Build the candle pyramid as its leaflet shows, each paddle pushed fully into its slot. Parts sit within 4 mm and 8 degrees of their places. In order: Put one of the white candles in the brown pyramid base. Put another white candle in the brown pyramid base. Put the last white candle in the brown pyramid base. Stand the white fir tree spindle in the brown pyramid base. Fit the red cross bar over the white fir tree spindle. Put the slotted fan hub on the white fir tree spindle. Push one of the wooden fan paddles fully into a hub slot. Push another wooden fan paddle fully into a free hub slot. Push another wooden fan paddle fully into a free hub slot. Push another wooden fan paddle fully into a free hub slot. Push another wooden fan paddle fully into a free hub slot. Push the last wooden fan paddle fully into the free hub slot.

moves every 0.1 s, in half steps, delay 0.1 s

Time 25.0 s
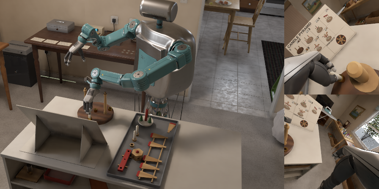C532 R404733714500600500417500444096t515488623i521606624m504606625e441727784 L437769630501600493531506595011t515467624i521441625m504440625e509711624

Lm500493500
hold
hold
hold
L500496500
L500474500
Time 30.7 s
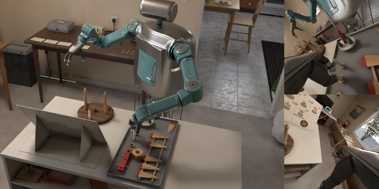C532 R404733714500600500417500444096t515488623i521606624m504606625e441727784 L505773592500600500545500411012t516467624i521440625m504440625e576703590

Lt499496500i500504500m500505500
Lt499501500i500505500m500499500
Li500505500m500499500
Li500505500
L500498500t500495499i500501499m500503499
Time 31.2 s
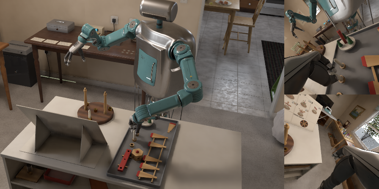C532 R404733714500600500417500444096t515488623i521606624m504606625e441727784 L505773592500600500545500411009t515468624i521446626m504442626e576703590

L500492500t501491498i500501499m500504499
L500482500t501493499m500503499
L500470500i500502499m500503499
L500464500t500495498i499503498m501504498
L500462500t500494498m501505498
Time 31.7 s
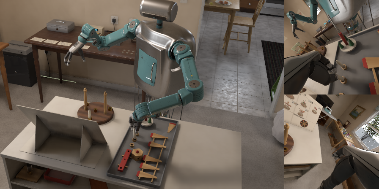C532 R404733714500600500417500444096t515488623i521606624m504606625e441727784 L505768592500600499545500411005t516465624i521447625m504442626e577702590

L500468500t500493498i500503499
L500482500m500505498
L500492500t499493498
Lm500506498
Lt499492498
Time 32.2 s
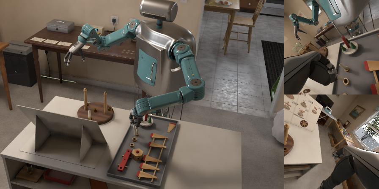C532 R404733714500600500417500444096t515488623i521606624m504606625e441727784 L505763592500600499545500411004t516464624i521448624m504443626e578700590

hold
hold
L486496521500496500500m500506497
L470492542500492500500t500492497e495492498
L458488567499488503500t500491497i499503499m501507497
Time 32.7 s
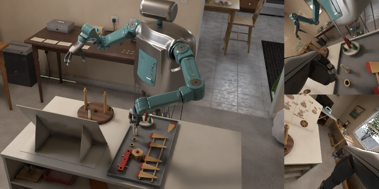C532 R404733714500600500417500444096t515488623i521606624m504606625e441727784 L504762594500600500546500411003t515464624i521449624m504443626e578700590

L453486583499484503500
L451488593500482504500
L452490594500480504500t499490497m500508496
L455492597500480504500
L458494598499480507500e466500499
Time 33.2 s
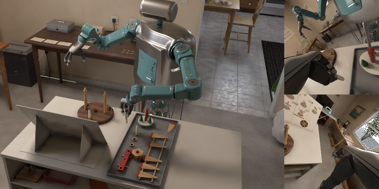C532 R404733714500600500417500444096t515488623i521606624m504606625e441727784 L491760616498600498559500420003t515464624i521449624m504443626e574700590

L457498596499480507500
L455500595499478507500
L452504594500478504500
L449506594500478504500
L445510586498478505500
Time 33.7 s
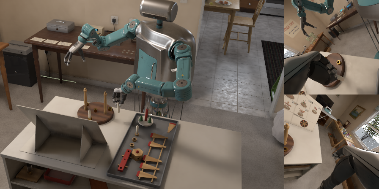C532 R404733714500600500417500444096t515488623i521606624m504606625e441727784 L479760641493600496573502432002t515464624i521449624m503443626e562702590

L443510577498478505500
L449510558500482504500
L461508538500486504500t498491497i500501500
L478506518
L490502507
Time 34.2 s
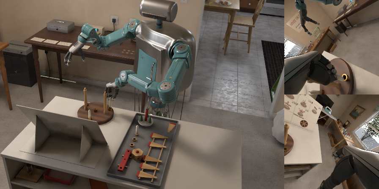C532 R404733714500600500417500444096t515488623i521606624m504606625e441727784 L466762657491599494583504444002t515463624i521449624m503443626e544710596

hold
L500500500500500500500
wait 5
L501512502504498498500
L502522504506498499500m501509496
L502524504506500499500
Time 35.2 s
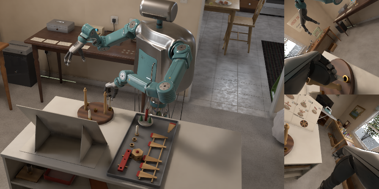C532 R404733714500600500417500444096t515488623i521606624m504606625e441727784 L466763657491599495583504445002t515463624i521449624m503443626e543711597

L501522502
L500522500
L500520500
hold
L500504500
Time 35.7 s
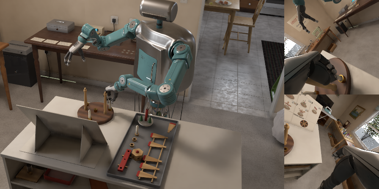C532 R404733714500600500417500444096t515488623i521606624m504606625e441727784 L466769658491600497583506445002t515463624i521449624m503443626e544714598

hold
hold
Lt499495499m501505498
Lt500501500i500499500m500501500
Lm500499500
L500502500t500501500i500498500m500498500
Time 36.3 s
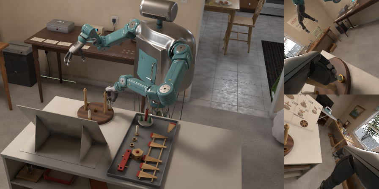C532 R404733714500600500417500444096t515488623i521606624m504606625e441727784 L466769658491600497583506445004t515465624i521449624m503442626e544715598

Lt500502499i500497500m500498499
Lt500503500i500496501m500497500
Lt500509500i500487501m500491500
Lt500509501i500486501m500491500
Lt500506500
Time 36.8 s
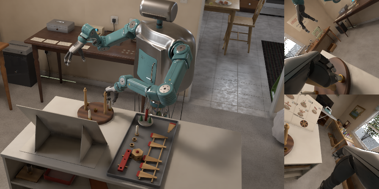C532 R404733714500600500417500444096t515488623i521606624m504606625e441727784 L466769658491600497583506445018t515471624i521440625m503435626e544715598

Lm501498499
Li500498500
hold
L500488500
L500466500
L500444500e495466489
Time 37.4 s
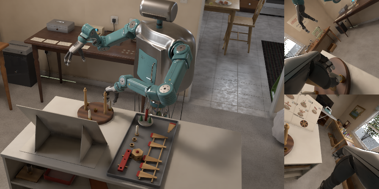C532 R404733714500600500417500444096t515488623i521606624m504606625e441727784 L466769658491600497583506445028t515474624i521432625m504432625e544714598

L504432498500504500500
L518434482501514497500
L541446457502526495500
L556466433502534495500
L564486422502536495500
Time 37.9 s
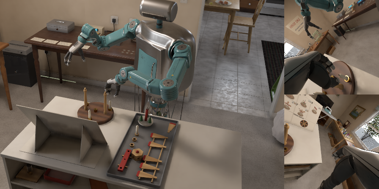C532 R404733715500600500417500444096t515488623i521606624m504606625e441727784 L470753654493600498578505437028t515474624i521432625m504432625e547704593

L564500418502532495500
L562510414502530495500
L563516413502530495500
L563520413502530495500
L562522414501530493500
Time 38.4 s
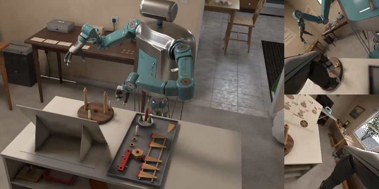C532 R404733714500600500417500444096t515488623i521606624m504606625e441727784 L486753633496600501557503418028t515474624i521432625m504432625e567699589

L559522413499530494500
L560522415498530496500e530492501
L560522415498532496500
L554520425496528497500
L541516443497524499500
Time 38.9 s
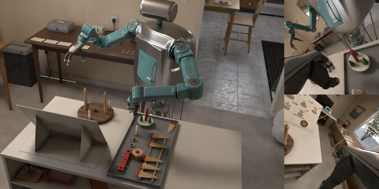C532 R404732714500600500417500444096t515488623i521606624m504606625e441727784 L503758611500600502532502405028t515474624i521432625m504432625e576699590

L526510462497516499500
L511504483
hold
L500500500
hold
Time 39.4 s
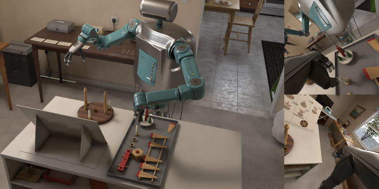C532 R404733714500600500417500444096t515488623i521606624m504606625e441727784 L509760603500600500521500402028t515474624i521432625m504432625e578699590

hold
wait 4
L500520500500502500500
L500538500
L500546500
L500542500
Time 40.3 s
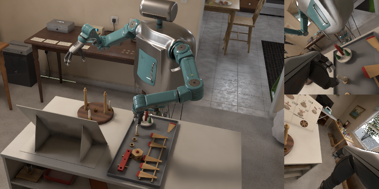C532 R404733714500600500417500444096t515488623i521606624m504606625e441727784 L509765603501600500520500402028t515474624i521432625m504432625e577700590

L501538502
L500532500
L500520500
hold
hold
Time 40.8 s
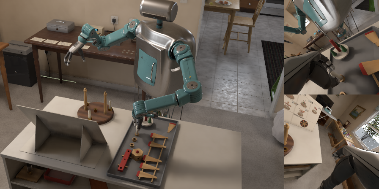C532 R404733714500600500417500444096t515488623i521606624m504606625e441727784 L509773603501600500520500402028t515474624i521432625m504432625e575704591

hold
Lt500496500i500505500m500504500
hold
Lt500496500i500505500m500504500
Lt500496500i500505500m500504500
Li500505500m500504500
